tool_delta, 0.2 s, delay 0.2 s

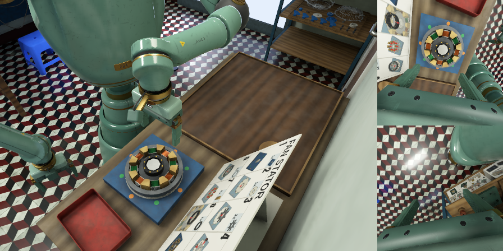R -474 862 472, 0 100 0, 85 0 53, 108. L -67 495 415, 0 100 -1, -80 0 60, 95. Base. Camera 1491, 1 75 66, 100 -1 0

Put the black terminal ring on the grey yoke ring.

R500500500 L460502458499499500513 B500500500
